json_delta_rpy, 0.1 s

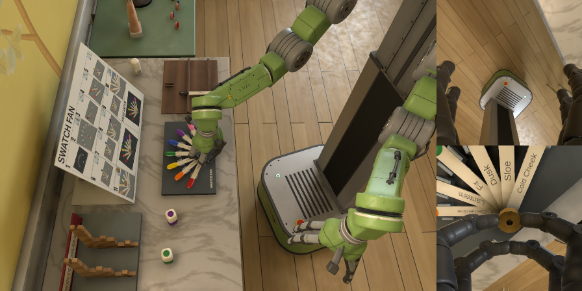R 526 -30 834, -1 0 -100, -88 -47 0, 19, tips 18 -16 130, 18 18 130, -18 5 129, -18 -5 129. L 386 397 1014, 16 -2 -99, 61 -79 12, 126, tips 18 74 147, 18 -74 147, -18 -74 147, -18 74 147. Base. Camera 704 535 1898, -18 -48 -86, -95 32 2

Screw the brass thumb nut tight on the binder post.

{"right": {"position": {"x": 0.2, "y": 0.4, "z": -0.1}, "rotation": {"roll": 0.1, "pitch": -0.5, "yaw": -2.1}, "grip": 0.03}}
